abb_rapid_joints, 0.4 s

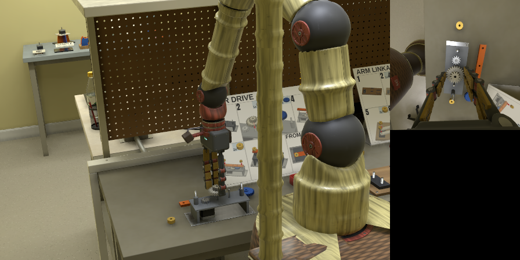R joints -8 11 31 113 0 26 99, 463 61 95, -1 0 -100, 100 -1 -1, 49. Torso joints 242. Base. Camera -763 663 783, 86 -38 -35, -42 -91 -5
MoveAbsJ [-7.9,11.0,31.1,112.7,0.0,25.8,98.5], vmax, fine, tool0;
g_MoveTo 49.2;
Set_torso [242.0];
Set_base [0.0,0.0,0.0];

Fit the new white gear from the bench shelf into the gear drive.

MoveAbsJ [-7.9,11.3,31.4,112.5,0.0,25.1,98.6], vmax, fine, tool0;
g_MoveTo 39.7;
Set_base [0.0,0.1,0.0];
